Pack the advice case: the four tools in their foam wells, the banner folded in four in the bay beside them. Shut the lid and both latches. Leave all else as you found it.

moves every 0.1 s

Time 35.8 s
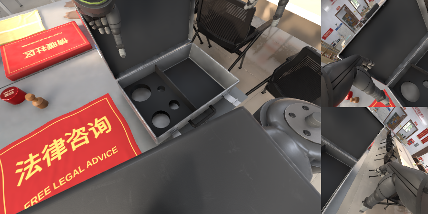C563 R571549348500600500458500591081t513490603i518589604m503589605r489590602l476588586e620539274 L473549321500600500542500409081t513510603i518411604m503410605r489410602l476412586e417494263 E475563

R499499499 L499499499
E509499
E532495
R500499498 L500500498 E566490
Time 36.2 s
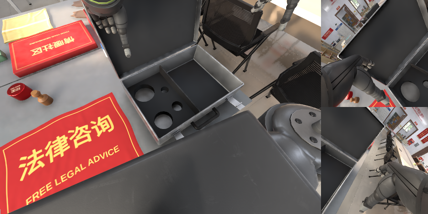C563 R578549343500600500465500594081t513490603i518589604m503589605r489590602l476588586e623539266 L479549322500600500535500406081t513510603i518411604m503410605r489410602l476412586e419495268 E479563

E599485
E624482
E636480
L499499499 E633480
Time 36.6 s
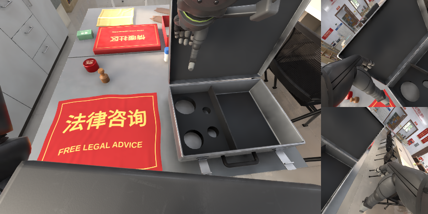C558 R622550288500600500516500599081t513490603i518589604m503589605r489590602l476588586e622541199 L525551319500600500484500401081t513510603i518411604m503410605r489410602l476412586e446496302 E509558

E616483
E585487
E550493
hold
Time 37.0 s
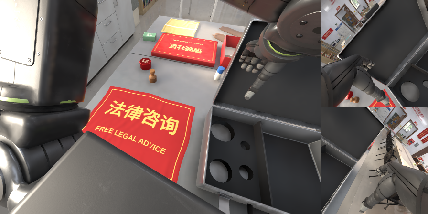C555 R633551241500600500549500587081t513490603i518589604m503589605r489590602l476588586e602541158 L554551304500600500451500413081t513510603i518411604m503410605r489410602l476412586e474497316 E529555

hold
hold
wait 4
Lr500503501
Li501500500m501500500r500520500l501510505
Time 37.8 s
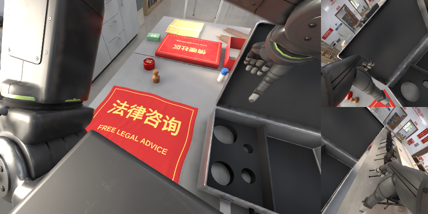C555 R633551239500600500551500586081t513490603i518589604m503589605r489590602l476588586e601541156 L555551303500600500449500414081t513510603i518411604m503410605r489410602l476412586e475497316 E530555

Li502500500r501549484l504536503
Lm502500500r502550462l506553484
Lr502532458l504542461
Ll502517463
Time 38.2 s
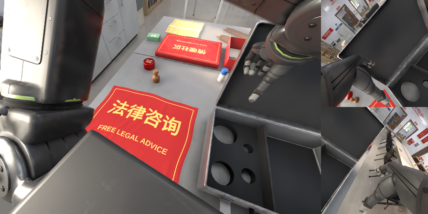C555 R633551239500600500551500586081t513490603i518589604m503589605r489590602l476588586e601541156 L555551303500600500449500414081t513510603i520411604m505410605r491466569l482466571e475497316 E530555

Ll501502482
Lr500500495l501500495
L496500501t500497501i500507501m500504500r500499496l500500497
L488500506500502500500t500491501i500512501m500509500e486496500
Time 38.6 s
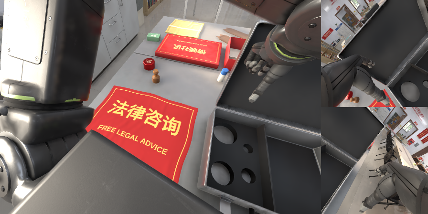C555 R633551239500600500551500586081t513490603i518589604m503589605r489590602l476588586e601541156 L555551303500600500449500414081t513510603i520413605m505411605r492467557l482468551e475497316 E530555

L477501513500504500500t500489501i500513500m500512500e472492500
L466502521500506500500t500489500i500505500m500511500e456489499
L458504526500508499500t500496500i500503500m500505500e446490498
L452506530500509500500i500502500m500501500e439498502
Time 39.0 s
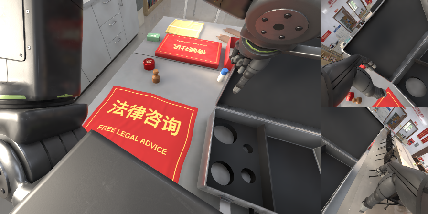C555 R633551239500600500551500586081t513490603i518589604m503589605r489590602l476588586e601541156 L547552309500600500444500417061t513498604i520424605m505424605r492466556l482468550e463494317 E530555

L451508532500510500500t500493500i500505500m500503500r500500499e437510508
L452510534500511500500t500499500i501500500m500501500r501500500e438521514
L457512537500512500500t500493500i500502500m500504500r500500499e441530516
L465513542500513500500t500501500i500498500m499500500r500500501e449538519
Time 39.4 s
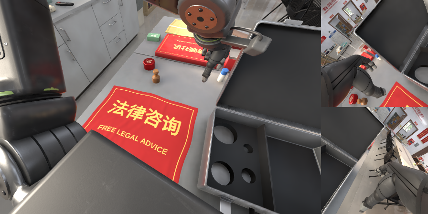C555 R633551239500600500551500586081t513490603i518589604m503589605r489590602l476588586e601541156 L532555320501600500435501424055t513495605i520427605m505426605r492466555l482468550e443499320 E530555

L474514547500513500500m500499500
L485515552500513500500m500499500
L494516554500512501500
L502516556501512500500
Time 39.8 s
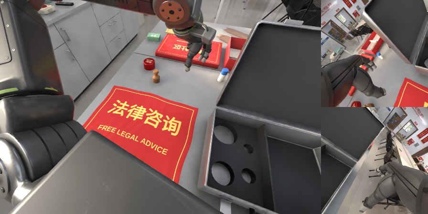C555 R634551239500600500551500586081t513490603i518589604m503589605r489590602l476588586e601541156 L527560335501600499425500434057t513495605i520426605m505426605r492466556l482468550e433511326 E530555

L509516555501511500500
L517517552501509500500e518515514
L525519547501507500500
L533520541501505499500
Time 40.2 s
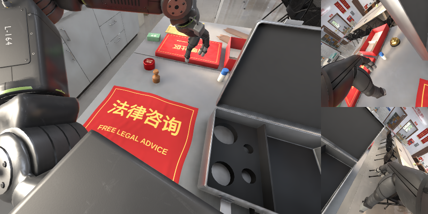C555 R633551239500600500551500586081t513490603i518589604m503589605r489590602l476588586e601541156 L531565352500600499418499443057t513495605i520426605m505426605r492466556l482468550e437517330 E530555

L539520536501503499500
L544520531501502499500
L548519527501502499500e553511510
L550518523501502499500
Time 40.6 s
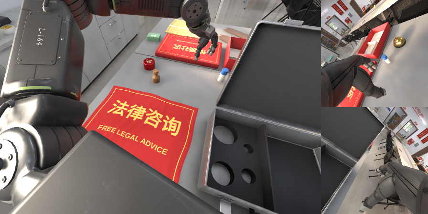C555 R633551239500600500551500586081t513490603i518589604m503589605r489590602l476588586e601541156 L544572363500600499416499446057t513495605i520426605m505426605r492466556l482468550e451521334 E530555

L551518520501502499500
L552520517
L552521515501501499500
L553522512
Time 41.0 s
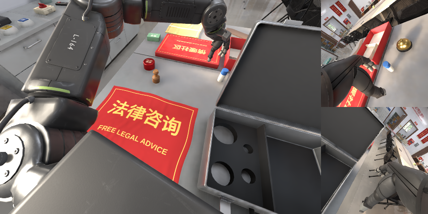C555 R633552239500600500551500586081t513490603i518589604m503589605r489590602l476588586e601541155 L560578369499600499415499448057t513495605i520426605m505426605r492466556l482468550e469527336 E530555

L551520508
L543517504
L531512501
L518506499
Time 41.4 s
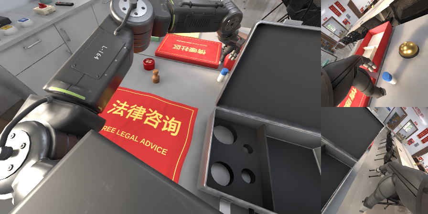C555 R633552239500600500551500586081t513490603i518589604m503589605r489590602l476588586e600541155 L574584372499600500415499448057t513495605i520426605m505426605r492466556l482468550e484534333 E530555

L509502499
hold
hold
hold
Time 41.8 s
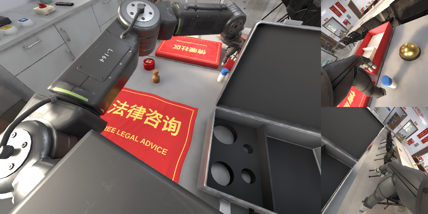C555 R633552239500600500551500586081t513490603i518589604m503589605r489590602l476588586e601541155 L576585372500600500415500448057t513495605i520426605m505426605r492466556l482468550e487535332 E530555

hold
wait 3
L498498499
L497498499
hold
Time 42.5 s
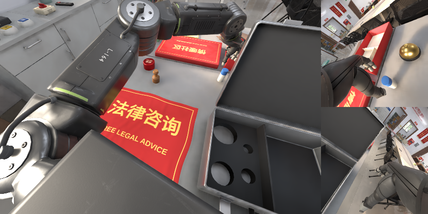C555 R633552239500600500551500586081t513490603i518589604m503589605r489590602l476588586e601541155 L576585372500600500415500448057t513495605i520426605m505426605r492466556l482468550e487535332 E530555

hold
hold
L499504499
L500510499
L501518499e506507499
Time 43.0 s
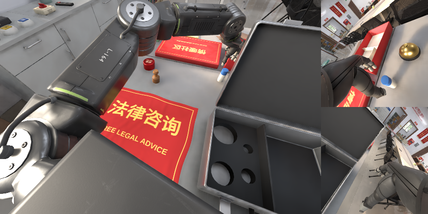C555 R633552239500600500551500586081t513490603i518589604m503589605r489590602l476588586e601541155 L576586372500600500415500448057t513495605i520426605m505426605r492466556l482468550e486535332 E530555

L501524499
L502527498
L502528497
L501524497
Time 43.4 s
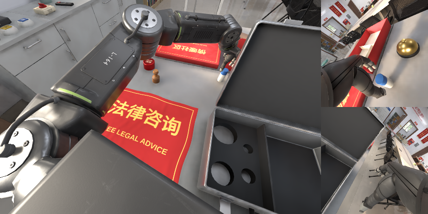C555 R633551239500600500551500586081t513490603i518589604m503589605r489590602l476588586e601541155 L577594371500600500415500448057t513495605i520426605m505426605r492466556l482468550e488539332 E530555

L500517498
L500510498
hold
hold
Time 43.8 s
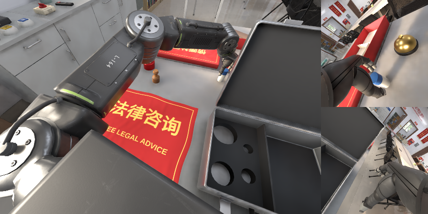C555 R633551239500600500551500586081t513490603i518589604m503589605r489590602l476588586e601541155 L578599371500600500415500448057t513495605i520426605m505426605r492466556l482468550e489541332 E530555

hold
hold
Lt500496500i500505500m500505500
hold
Lt500496500i500505500m500505500
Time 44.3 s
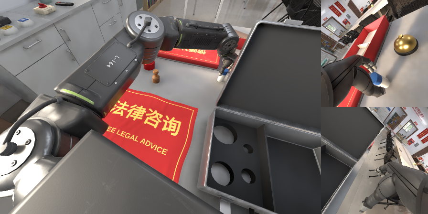C555 R633551239500600500551500586081t513490603i518589604m503589605r489590602l476588586e601541155 L578599371500600500415500448050t513492605i520430605m505430605r492466556l482468550e489541332 E530555

Lt500496500i500505500m500505500
Lt500496500i500505500m500505500
Lt500496500i500505500m500505500
Lt500496500i500505500m500505500
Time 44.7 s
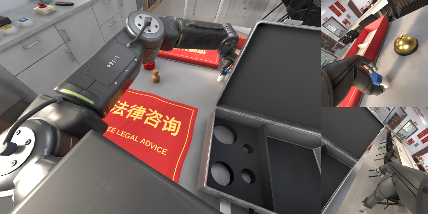C555 R633551239500600500551500586081t513490603i518589604m503589605r489590602l476588586e601541155 L578599371500600500415500448039t513488605i520436605m505436605r492466556l482468550e489541332 E530555

Lt500496500i500505500m500505500
Lt500496500i500505500m500505500
Lt500495500i500505500m500505500
Lt500495500i500505500m500505500
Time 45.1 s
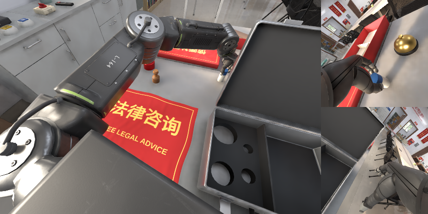C555 R633551239500600500551500586081t513490603i518589604m503589605r489590602l476588586e601541155 L578599371500600500415500448028t513483605i520442605m505442605r492466556l482468550e489541332 E530555

Lt500495500i500505500m500505500
Lt500495500i500505500m500503500
Lt499500500i500505500m500500499
Li500505500m500500499
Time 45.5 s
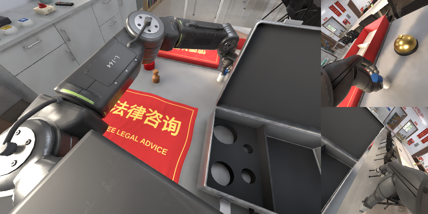C555 R633551239500600500551500586081t513490603i518589604m503589605r489590602l476588586e601541155 L578599371500600500415500448023t513481605i520447606m505443606r492466556l482468550e489541332 E530555

Lt500496499i500501500m500503499
Lt501488498i500502499m500505499r500500499
Lt502485496i499503498m500507498r500500497l501500498
Lt501487497i499505498
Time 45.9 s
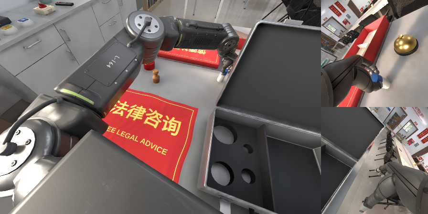C555 R633551239500600500551500586081t513490603i518589604m503589605r489590602l476588586e601541155 L578599371500600500415500448021t513479604i520448605m505443606r492466554l482468549e489541332 E530555

hold
Lm500508497r500500498l501500498
L498493500t500488497r500500498
L497482499i499506498r500500498l500500498
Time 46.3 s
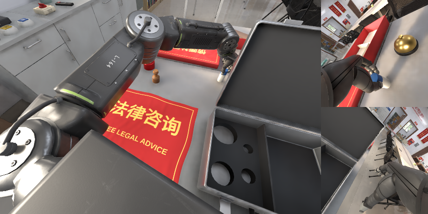C555 R633551239500600500551500586081t513490603i518589604m503589605r489590602l476588586e601541155 L578598371500600500415500448021t513479604i520448605m505444605r492466552l483468547e489541332 E530555

L491469499t500487497r500500498l500500498
L482458498499500500500t501487497r500500498e480474503
L470456496t501486497m500509497r500500498l500499498e468470506
L458460493t501485496i499506498r500500498e455468507
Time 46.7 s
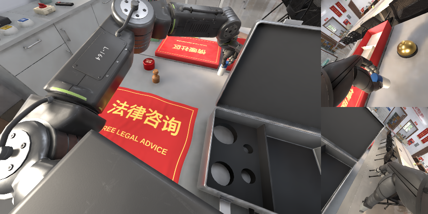C555 R633551239500600500551500586081t513490603i518589604m503589605r489590602l476588586e600541155 L572586370500600500415500448021t513479605i520448605m506444605r492467549l482467544e483534334 E530555

L449466490t501484495i499507498m499510496r500499498e446470507
L443472487l500499499
L441476483
L440480478499499500500t501484496r499499499
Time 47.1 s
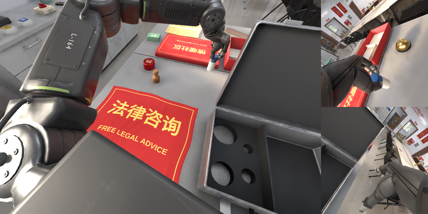C555 R633552239500600500551500586081t513490603i518589604m503589605r489590602l476588586e601541155 L555577367501600500415501448020t513479604i520449605m505444605r492466548l482466543e465525336 E530555

L442483473
L443485470499498500500e442486491
L446487466e445488488
L448490462499498501500e447491486
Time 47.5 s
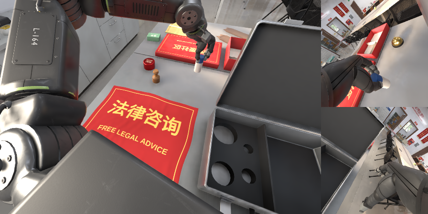C555 R633551239500600500551500586081t513490603i518589604m503589605r489590602l476588586e601541155 L538572358502600500416501446020t513479604i520449605m505444605r491465547l482466543e446520334 E530555

L453492456499498501500e452494486
L459494451499497501500e459495486
L468495445499497501500e470494487
L478497440499496501500e482491489
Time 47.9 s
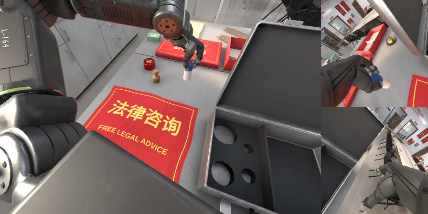C555 R633551239500600500551500586081t513490603i518589604m503589605r489590602l476588586e601541156 L526570342501600500418501443020t513479604i520449605m505444605r491465547l482466543e432518329 E530555

L488498437499496501500e496486491
L497497436499495501500
L506497436499495501500
L513498438499495501500
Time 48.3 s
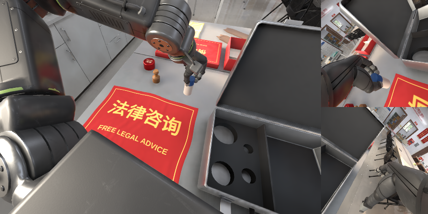C555 R634551239500600500551500586081t513490603i518589604m503589605r489590602l476588586e601541156 L525569323501600500421501439020t513479604i520449605m505444605r491465547l482466543e433513327 E530555

L522499442499494500500
L532500447499493500500e562468492
L540500452499493500500e571470487
L546500455500493500500e576474483
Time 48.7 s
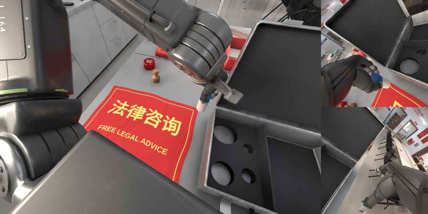C555 R633551239500600500551500586081t513490603i518589604m503589605r489590602l476588586e601541156 L536569306500600500426500433020t513479604i520449605m505444605r491465547l482466543e450503325 E530555

L549500457500494500500e576480480
L549500459500494499500e573486477
L550501460499494499500e569491474
L551502462500494499500e566496471
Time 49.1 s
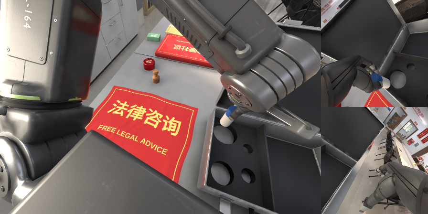C555 R633552239500600500551500586081t513490603i518589604m503589605r489590602l476588586e601541156 L551570294500600500431500428020t513479604i520449605m505444605r491465547l482466543e474497318 E530555

L551507465500494499500e564502470
L552513469500494499500e563515476
L547525475500494499500e560532488
L538537481500495499500e555547499
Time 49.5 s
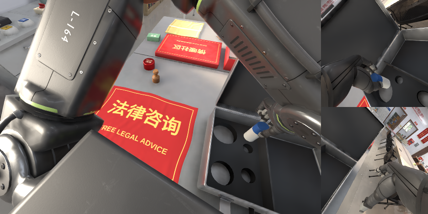C555 R633551239500600500551500586081t513490603i518589604m503589605r489590602l476588586e601541156 L567574284499600500436499424020t513479604i520449605m505444605r491465547l482466543e494501310 E530555

L526541488500496499500e543551507
L513537493e528543509
L505527497
L500515499
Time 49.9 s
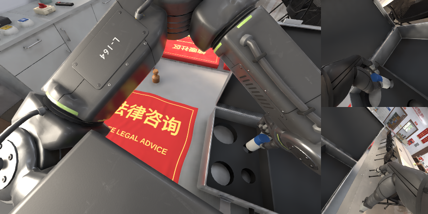C555 R633551239500600500551500586081t513490603i518589604m503589605r489590602l476588586e601541156 L572585282500600500438500422020t513479604i520449605m505444605r491465547l482466543e505514311 E530555

L499507500500500499500
hold
hold
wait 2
L500500500
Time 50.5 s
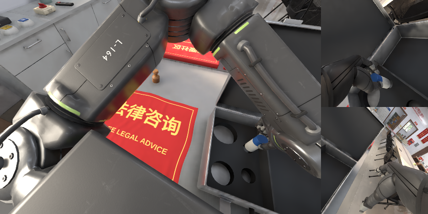C555 R633551239500600500551500586081t513490603i518589604m503589605r489590602l476588586e601541156 L572587282500600500438500422020t513479604i520449605m505444605r491465547l482466543e505516312 E530555

L501501500501500501500
L503503499502500502500
L503505499
L501506499502500501500e507508498
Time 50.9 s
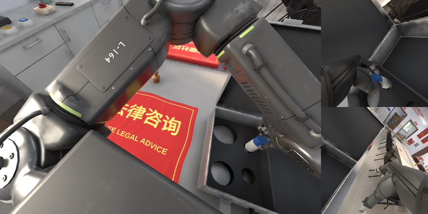C555 R633551239500600500551500586081t513490603i518589604m503589605r489590602l476588586e601541156 L574588282499600501438500422020t513479604i520449605m505444605r491465547l482466543e507516311 E530555

L500506500e505511503
L499506501e504514505
L499506501e503513505
L499507500t500484496m500511496r500499499l500499500
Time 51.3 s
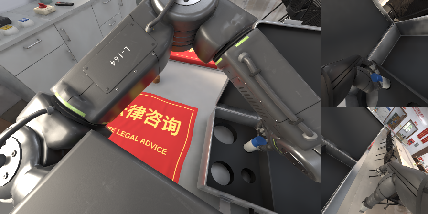C555 R633551239500600500551500586081t513490603i518589604m503589605r489590602l476588586e601541156 L574590282499600502438501422020t513479604i520449605m505444605r491465547l482466543e508520312 E530555

L499507500
L499508499
L499507500
L498507500
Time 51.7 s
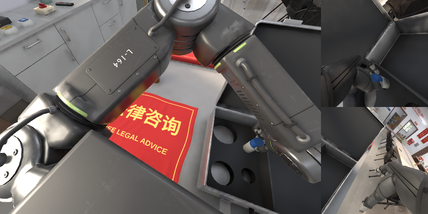C555 R633551239500600500551500586081t513490603i518589604m503589605r489590602l476588586e601541156 L574593282498600502438501422020t513479605i520450605m505444605r491464547l482465543e509522312 E530555

L498507500
L499507500
L499507499e503508501
L499507499e503509502
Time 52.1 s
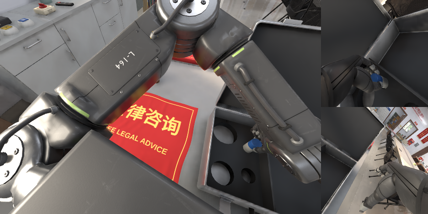C555 R633551239500600500551500586081t513490603i518589604m503589605r489590602l476588586e601541156 L574595282498600502438501422020t513479605i520450605m505445605r491464547l482465543e509523313 E530555

L499507500
L499507500
L498505500
hold
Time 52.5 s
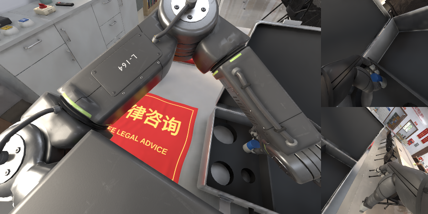C555 R633552239500600500551500586081t513490603i518589604m503589605r489590602l476588586e601541156 L574597282499600502438501422020t513479605i520450605m505445605r491464547l482465543e510526313 E530555

L499499500
hold
hold
Lt499484496i499504499
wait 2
L498500500t499490498i499503499m500506498
Lt500498500i500501500m500501500
Lt500501500i500499500m500499500
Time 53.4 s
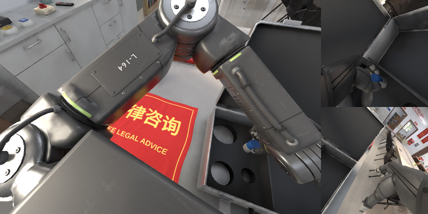C555 R633552239500600500551500586081t513490603i518589604m503589605r489590602l476588586e601541156 L574597282499600502438501422022t513481605i520449605m505444606r491464547l482465543e510526313 E530555

Lt500501500i500498500m500499500
Lt500502500i500498500m500498500
Lt500502500i500497500m500497500
Lt500507500i500490500m500493500r500500501l500501502
Lt500505500i500490500r500501503l500502503
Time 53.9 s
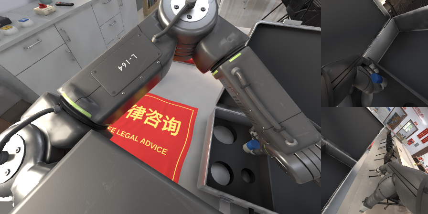C555 R633552239500600500551500586081t513490603i518589604m503589605r489590602l476588586e601541156 L574597282498600502438501422033t513486605i520442605m505438606r491464548l482465544e510526313 E530555

Lt500502500i500492500r500503504l500502505
Lr500501505l500500503
Lm501500500l500500503
Lt499499500r500500502
